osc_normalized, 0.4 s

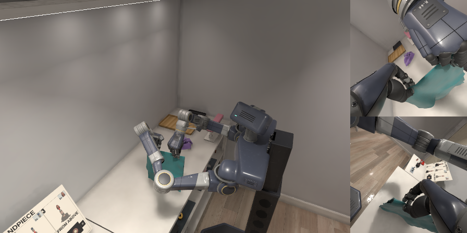R 399 88 286, 1 -3 -100, 4 100 -3, 2, tips 15 33 125, 24 51 126, 7 49 126, -10 43 56, -22 42 51. L 537 84 284, 0 -3 -100, 4 100 -3, 0, tips 14 -34 124, 24 -49 125, 7 -49 125, -10 -43 56, -22 -42 51. Base. Camera -35 1060 1179, 37 -78 -51, -90 -44 2

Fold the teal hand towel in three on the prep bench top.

[0.008, -0.232, 0.130, 0.033, 0.002, 0.000, 1.00, 0.000, 0.000, 0.000, 0.000, 0.000, 0.000, 0.000, 0.000, 0.000, 0.000, 0.000, 0.000, 0.000, 0.000, 0.000, -0.003, -0.235, 0.127, 0.022, 0.002, 0.000, 1.00, 0.000, 0.000, 0.000, 0.000, 0.000, 0.000, 0.000, 0.000, 0.000, 0.000, 0.000, 0.000, 0.000, 0.000, 0.000, 0.000, 0.000, 0.000]
